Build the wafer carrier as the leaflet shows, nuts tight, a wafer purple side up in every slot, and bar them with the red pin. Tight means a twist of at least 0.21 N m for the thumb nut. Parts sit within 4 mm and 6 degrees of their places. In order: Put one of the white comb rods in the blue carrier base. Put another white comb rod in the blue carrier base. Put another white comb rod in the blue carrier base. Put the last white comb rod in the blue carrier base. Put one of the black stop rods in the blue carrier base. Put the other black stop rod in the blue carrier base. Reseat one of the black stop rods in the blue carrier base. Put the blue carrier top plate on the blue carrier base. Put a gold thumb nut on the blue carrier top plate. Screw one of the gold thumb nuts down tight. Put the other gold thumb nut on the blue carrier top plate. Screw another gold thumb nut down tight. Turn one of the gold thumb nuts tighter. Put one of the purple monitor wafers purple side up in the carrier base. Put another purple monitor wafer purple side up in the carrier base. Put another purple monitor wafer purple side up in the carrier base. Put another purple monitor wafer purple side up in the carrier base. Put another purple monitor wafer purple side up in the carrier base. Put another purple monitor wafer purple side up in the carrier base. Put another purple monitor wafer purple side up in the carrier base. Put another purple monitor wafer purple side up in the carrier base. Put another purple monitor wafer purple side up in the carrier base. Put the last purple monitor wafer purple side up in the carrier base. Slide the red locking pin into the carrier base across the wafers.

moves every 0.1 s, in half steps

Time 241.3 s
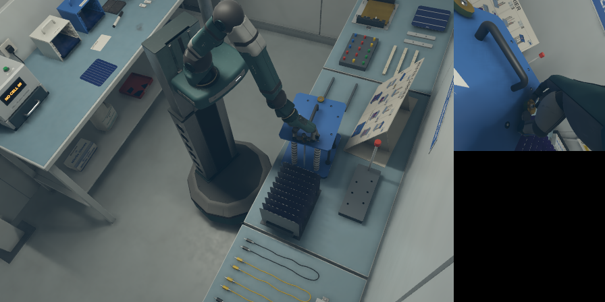C558 R524830451493597478595500470012t517527607i517565608m506543574e467699490

Rt502512494i503486492
Rt502514494i503485492m500500497
Rt502516493i503484492m500500497
Rm500500497
Rm500500497
Rm500500497
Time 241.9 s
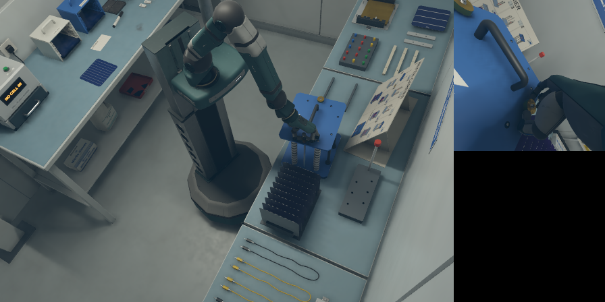C558 R524830451493597478595500469010t517529606i520564607m506544568e467699490

R500500500504506498500
R500500500511514496500i501483492m500500497
R500500500515520495500
R500500500517522493500
R500500497515524492500t503515493m500501498
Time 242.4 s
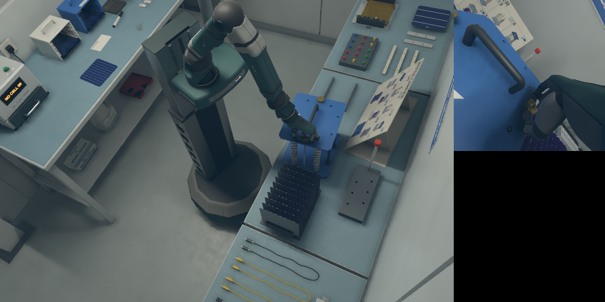C558 R524831451494599487591500458010t516529606i518564607m507544565e467699489

R500500497515524492500
R500500497515524492500
R500500497514524491500
R500500497514522491500
R500500497514522491500
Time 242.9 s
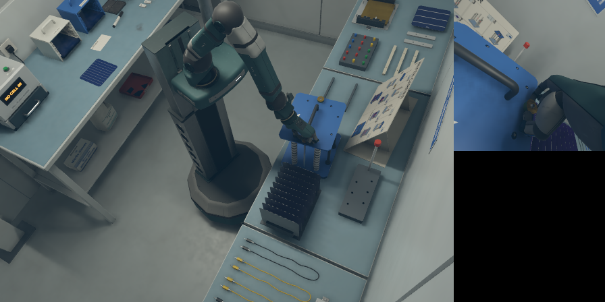C558 R524831452501600501580499440010t514529606i518564607m507545563e467699489

R500500497509518492500
R498500496505510497500
R498500496501504499500
Rt507515493
hold
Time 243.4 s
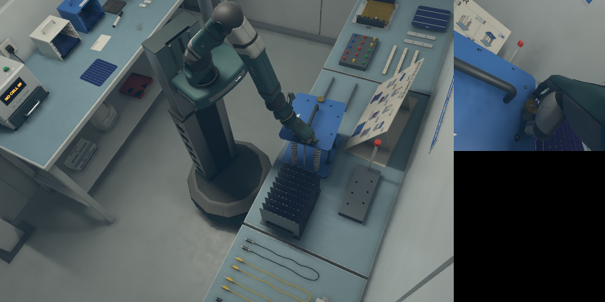C558 R524831452505600505575499434010t514529606i518564608m507545563e467699489

R500500497
R500500497504506498500
R500500497508514494500
R500500497511520491500
R500500497511524488500
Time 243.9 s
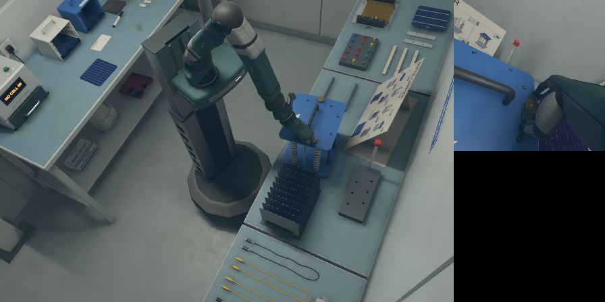C558 R524831452509599509569500428010t515529606i518564608m507545563e467699488

R498500496512524487500
R498500496510524485500
R498500496509520490500
R498500496505510494500
R498500496501504499500
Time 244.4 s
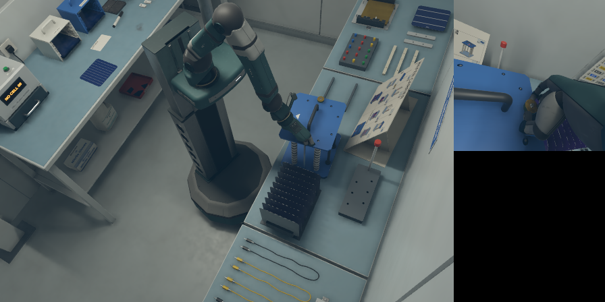C558 R525831452521597514557500418010t514529606i518564608m507545563e467700488

hold
hold
R498500496504508496500
R498500496508516488500
R497500497509520484500t508515493
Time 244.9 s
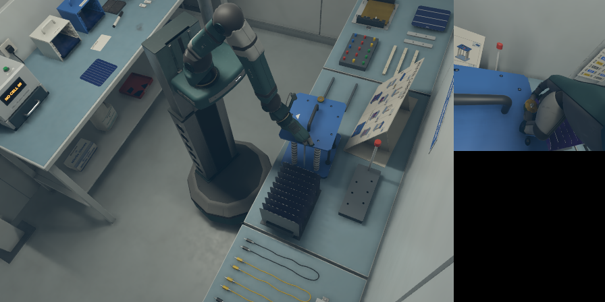C558 R525831453527595515551500414010t514529606i518565608m507545563e467700488

R497500497508520485500
R498502496505512491500
R496502496503506497500
hold
hold
R499500499500500500500
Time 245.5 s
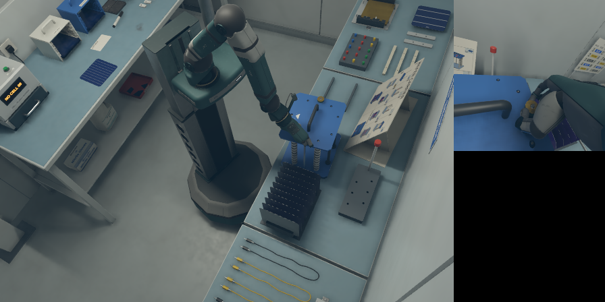C558 R526831452533593516545499411008t522530606i518562607m507545563e468701487

hold
Rt499514493
hold
Rt499513495i502488493
Rt500505498i501494498
Rt500499500i500501500
Rt500497500i500502500
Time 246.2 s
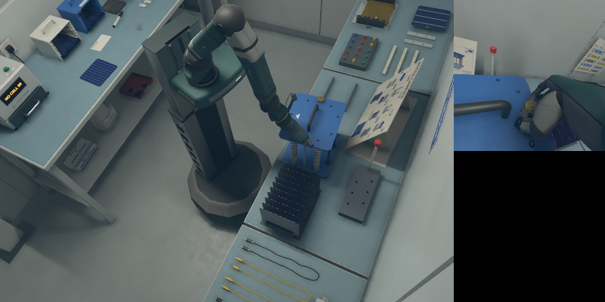C558 R526831452533593516545499411011t523529607i518564608m507545563e468701487

Rt499495499i499504499
Rt497492499i499508499m500499504
R500500503t495493500i498509500m500500506
Rt495497500i499505500m500500506
Rt497501500i500501500m500500506
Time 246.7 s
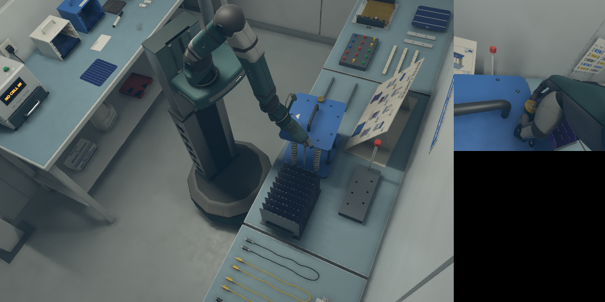C558 R525831452533593516545499411023t518520606i517573607m507544569e468701487

Rt498500500m500499506
Rt499504499i500496499m500500503
R500500500t500507499i501492498m500500499
Rt500509498i501492497m500500497
Rt500498501i499503501m500500503
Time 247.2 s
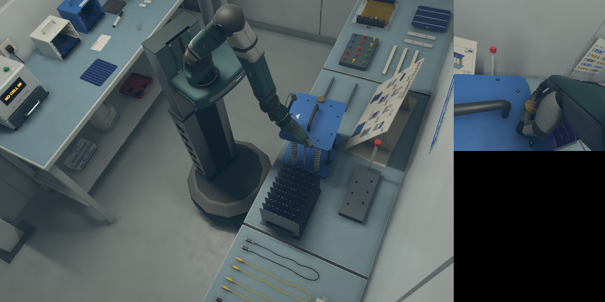C558 R525831452533593516545499411013t517527605i518566605m507543570e468701487

R499500499498494506500i499506502
R496500499494486513500t500495501i499507502m500500503
R497502497490480518500t500498501i500502501m499501502
R500500500490478518500
R501500501488476516500i500499500
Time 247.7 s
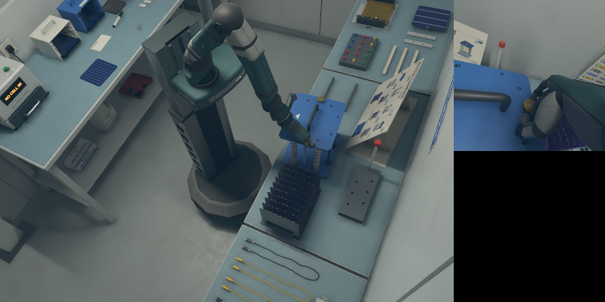C558 R524831452521597514556500417021t517522607i517572608m506544574e467700488

R501500501490476515500
R500500500488478513500
R501500499489478512500t499500500
R501500499488478511500
R501500501488476511500
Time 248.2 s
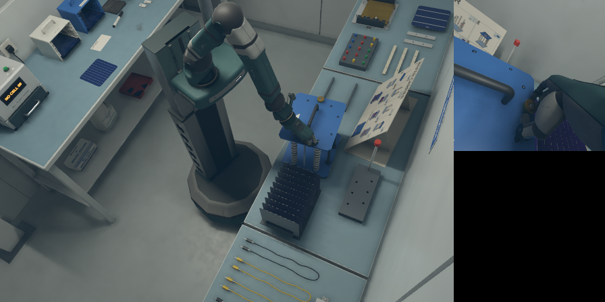C558 R524831452506600506573499432021t517522607i517572608m506544575e467699488

R501500501488476511500
R500500500488476511500
R500500500486476509500
R500500500486476509500
R501500501486478509500
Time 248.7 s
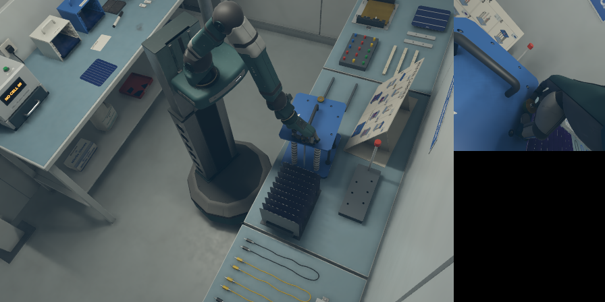C558 R524831451496600494586500449020t516522607i517571608m506544575e467699489

R501500501485478508500
R501500501485476508500
R500500500483476507500
R500502500483478507500
R500502500485478505500
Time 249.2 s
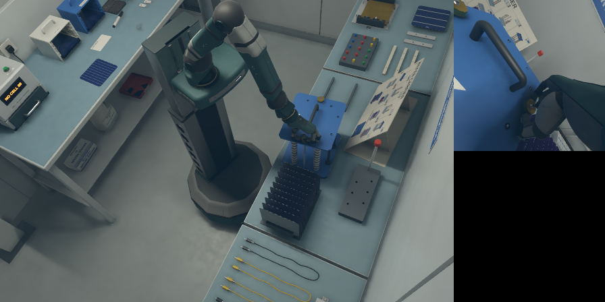C558 R524830451493597479595500468020t516522607i517571607m506544575e467699490

R499502501489484504500
hold
hold
R500500500t501503500i501497501
Rt501512500i501488501
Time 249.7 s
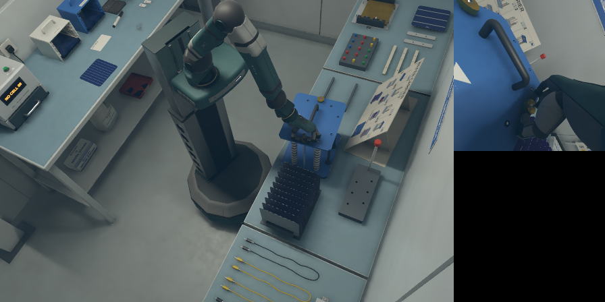C558 R524830451493597475596500473018t517524607i517570608m506544575e467699490

hold
Rt500503499i500500499
Rt501503496i501496496m501500498
Rt501510494i502490493m501500497
Rt502514493i503486492m500500497
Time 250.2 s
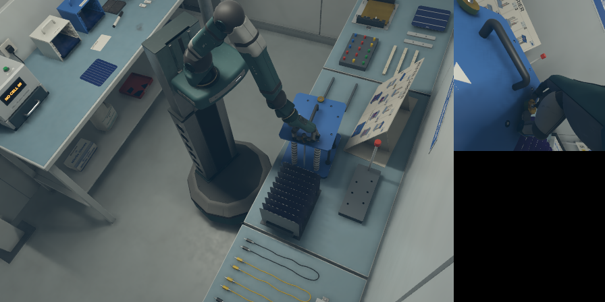C558 R524831451493597475596500473012t517528605i518565606m506544572e467699490

Rt501513495i502488494m500500497
Rt501511497i502489497m500500497
Rt501506499i501494499m500500497
Rt501508498i501492498m500500497
Rm500500497
R500502497507508498500t500507497i501493497m500500497
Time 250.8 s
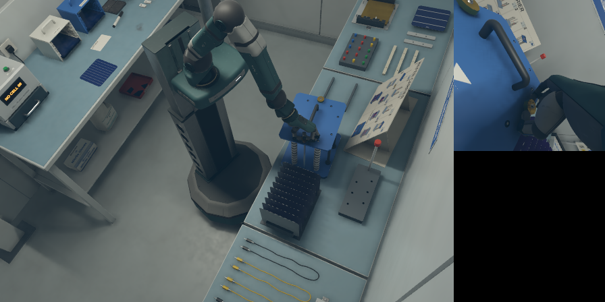C558 R524830451493597475596500473012t518528607i518566607m506544567e467699490

R500502497514518496500t500509496i501491496m500500497
R499502499518524495500t500508497i501492497m500500497
R499502499518526492500t501509496i502491496m500501498
R499500499518526492500t501511495i502489495
R500500500518526492500m500501499
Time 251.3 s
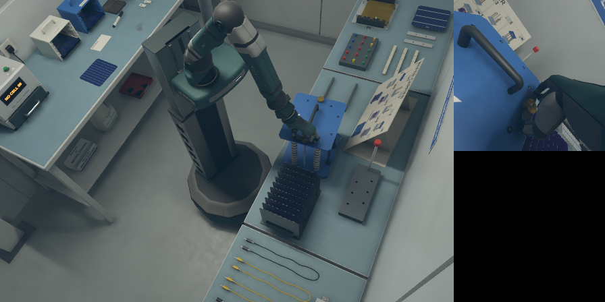C558 R524831451495599490589500454012t516528606i518565607m506545563e467699489

R500500500516526491500t502512496i502488496
R499500499515526489500
R499500499509518492500t503513495i502487495
Rt504515493i502486493
Rt504517492i502485492
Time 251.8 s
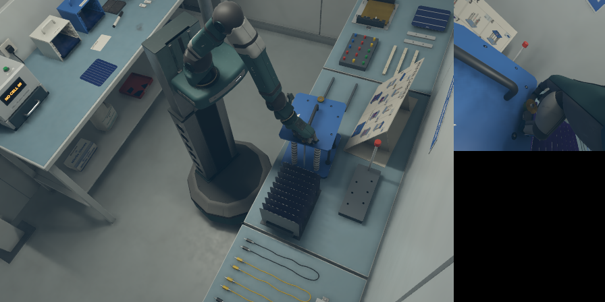C558 R524831452501600501580499440011t516529606i518564607m506545563e467699489

Rt504516493
Rt503514494i502487494
Rt501506498i501494498
Rt500499500i501500500
Rt500497501i500502500
Rt500495500i500504500
Rt500494501i499505500m500499504
Rt501495500i499505500m500498507
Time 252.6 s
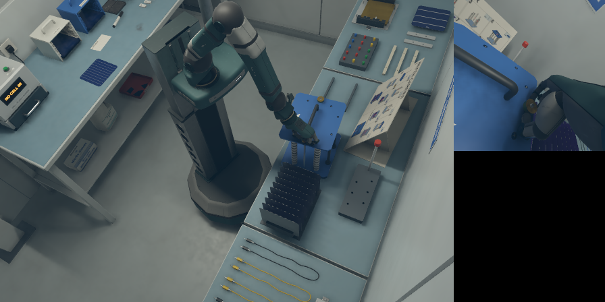C558 R524831452501600500580499440019t515523607i518570608m506544565e467699489

Ri499503500m500498507
Rm500500506
Rt501500500m500500505
hold
Ri500499500m500500502
hold
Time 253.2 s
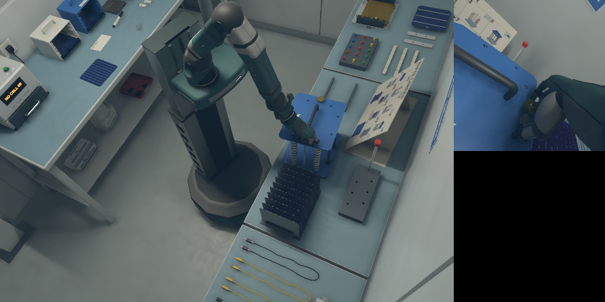C558 R524831452501600500580499440021t517521607i517571607m506543574e467699489

hold
R500500500496492504500
R500500497491484508500
R501500499486478509500t500501499i500501500
R500500500485476508500t500501500
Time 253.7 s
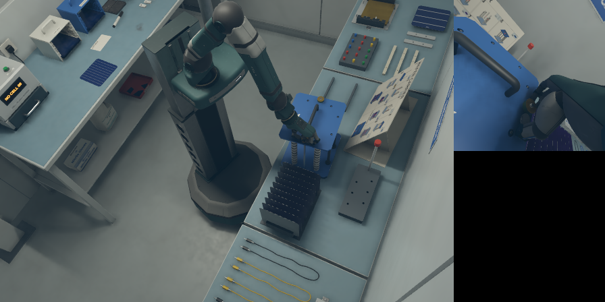C558 R524831451496600493586500450020t517522606i517571607m506543574e467699489

R500500500485474508500
R501500501483476507500
R501500501483476507500i500500501
R500500500483476507500
R499500501488482505500
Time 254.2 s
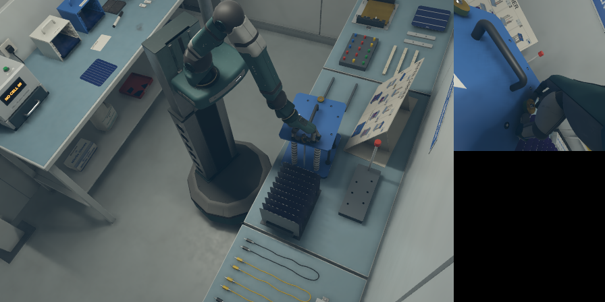C558 R524830451493598479595500468020t517522607i517572608m506543574e467699490

hold
R500502500
Rt500504500i500496500
Rt501512500i501488500
hold
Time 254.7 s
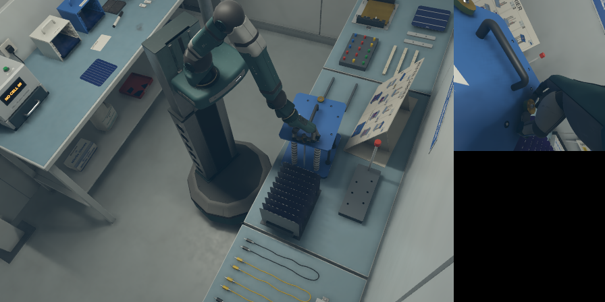C558 R524830451493597476596500471013t517527607i517566608m506543574e467699490

Rt500502499i500499499
Rt501506496i501495496m500500498
Rt502513492i503488492m500500497
Rt502514493i503487493m500500497
Rt502516493i503484493m500500497
R501498501t502516494m500500497
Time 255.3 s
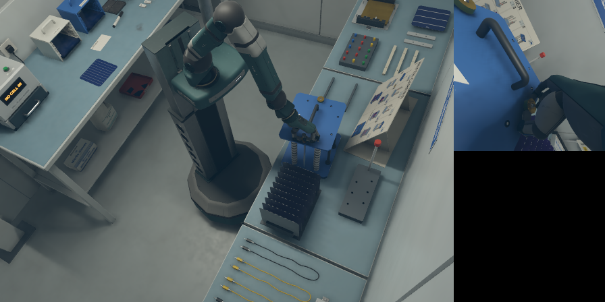C558 R524831450493597476596500471012t517528605i519565606m506543570e468699490

Ri502485494m500500497
Rm500500497
hold
R499500499507508498500m500500497
R500500497512518495500
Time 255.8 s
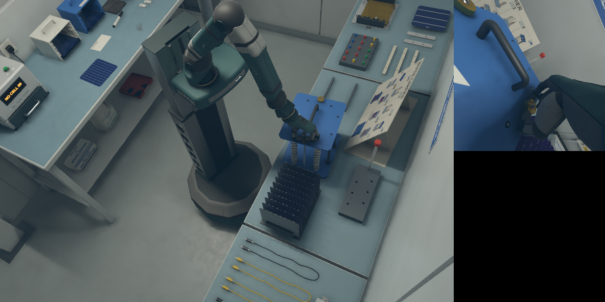C558 R524831451493597478595500469011t516528606i519565607m506544566e467699490

R500500497517524493500
R498500496517524493500m500501498
R498500496517524493500
R498500496515524492500
R497500497515524492500
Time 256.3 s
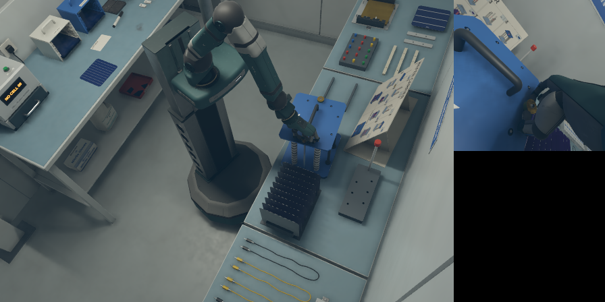C558 R524831451496600493587500450011t517528606i519565607m506545563e467699489

R499500499514524491500t502513494i501488495m500501499
R499500499509518492500t502508497i500492497
Ri500493497
Rt503510496i501491496
Rt503512495i502489495
Rt503511496i502490496
Rt501504498i501496498
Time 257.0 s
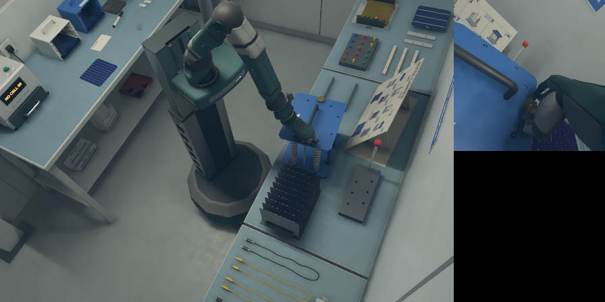C558 R524831451501600500580499440012t517529606i518565607m506545562e467699489

R500500500t500499500i500501500
Rt499497501i499503500
Rt500495500i499504500
Rt500494501i499505500m500499504
Rt500495499m500499506
R500500500t501498500m500500506
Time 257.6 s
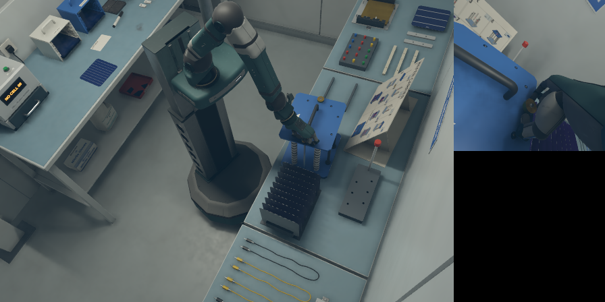C558 R524831451501600500580499440021t516522606i517571607m506544567e467699489

Rm500500506
Rm500499505
Rt500501500m500499504
R499500499m500499503
hold
Rm500500501
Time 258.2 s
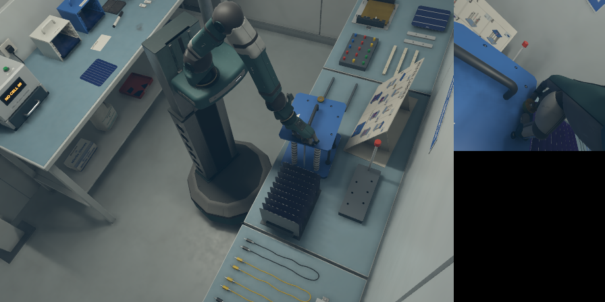C558 R524831451501600500580499440020t517522607i517572607m506543574e467699489

R501500501496492504500
R503500503491482508500
R503500503486476509500
R501500501485476508500i500500501
R500500500485476508500
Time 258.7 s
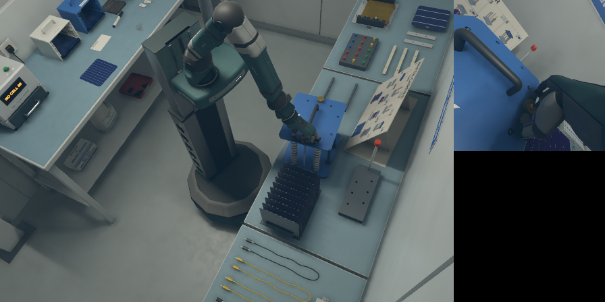C558 R524831451495599490589500454020t517523607i517572607m506543574e467699489

R500500500483476507500
R500500503483476507500
R500502503483476507500
R500502500488484505500
R500502500
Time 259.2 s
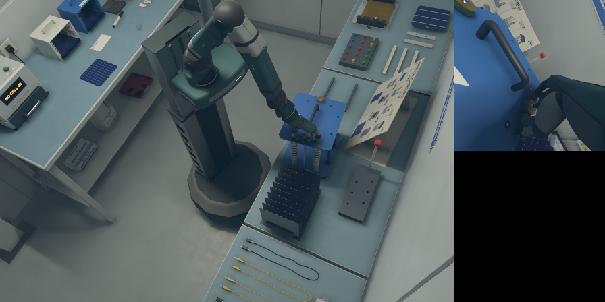C558 R524830451493597476596499471020t517523607i517571608m506543574e467699490

hold
Rt500503500i500496500
Rt501511500i501490500
Rt500504499i500496499m500500499
Rt500508497i501494497m500500497
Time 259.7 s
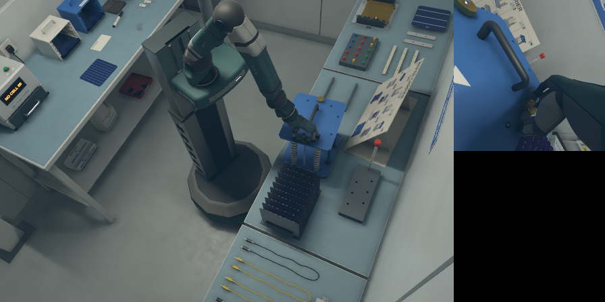C558 R524830451493597476596499471014t517527607i517567607m506543574e467699490

Rt501513494i502489494
Rt501509496i501492496m500500497
R501500499500500500500t501510497i501491497m500500497
Rt501509497m500500497
Rt500507498i501494498m500500497
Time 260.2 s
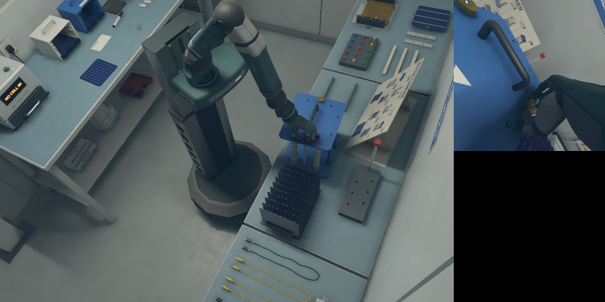C558 R524831451493597476596500471011t518528606i518566607m506543569e468699490

Rt500508497i501492497m500500497
Rt501511496i502491496m500500497
Rt501513495i502488495m500500497
R500500497507508498500t501515494i502487494m500500497
R500500497512518495500i502486494m500501498
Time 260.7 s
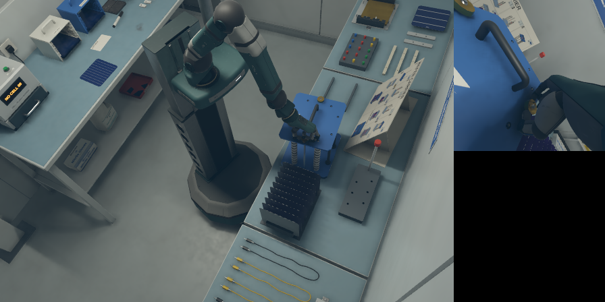C558 R524831451493598479595500468011t517528606i518565606m506544564e468699490

R500500497517524493500t502517493i503485494
R500498497517524493500m500501499
R498498496517526493500
R498500496516526491500
R498500496516526491500
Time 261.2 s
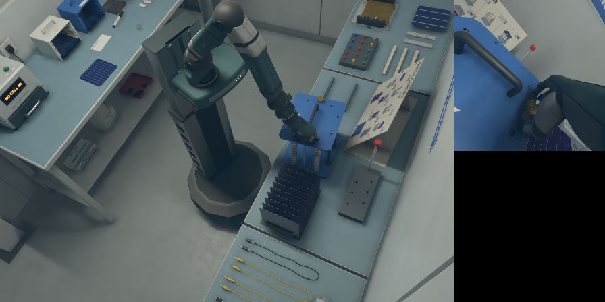C558 R524831452497600494586499449011t517529606i520564607m506545563e467699489

R498500496516524491500
R498500496511518494500
hold
hold
R500500500503506497500
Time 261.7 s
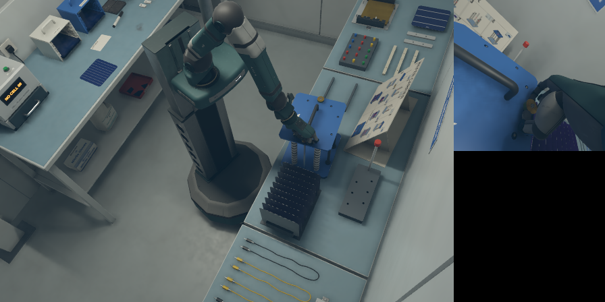C558 R524831452500600500580500440011t517529606i519564607m506545563e467699489

R500500500507512495500
R500500500508514494500
R501500499507512495500
R500500497504508496500
hold
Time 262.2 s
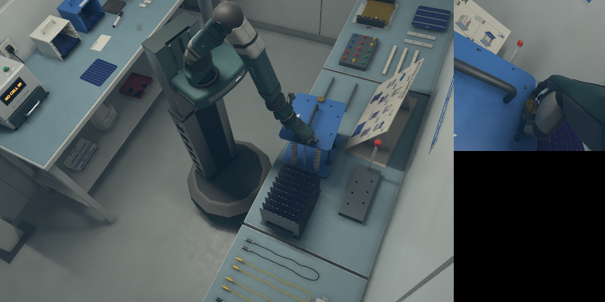C558 R524831452505600505574499433010t515529606i519564607m506545563e467699489

hold
Rt504513495i501489495
Rt501504499i500496499
Rt500499500i500501500
Rt500497500i500503500
Rt500495499i500504499
Rt501494500i499506500m500499505
Rt501495500i498504500m500498507
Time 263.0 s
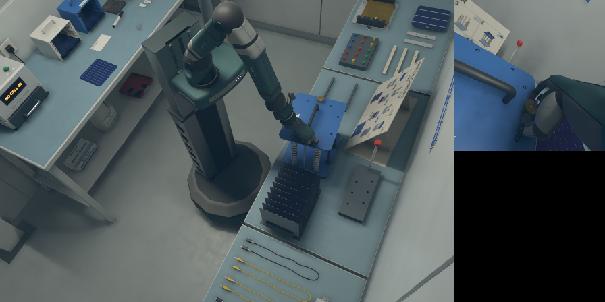C558 R524831452505600505574499433018t515524606i519569607m506544564e467699488

Rt501498500m500498508
Rt501500500m500500506
Rm500501504
hold
hold
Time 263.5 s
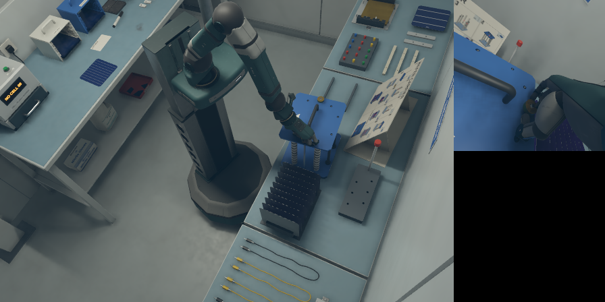C558 R524831452505600505574500433021t516522606i517571607m506544573e467699488

R500498500495490506500m500500501
R500496500488478511500
R500496500485474511500
R499498501485474511500
R500500500485474511500
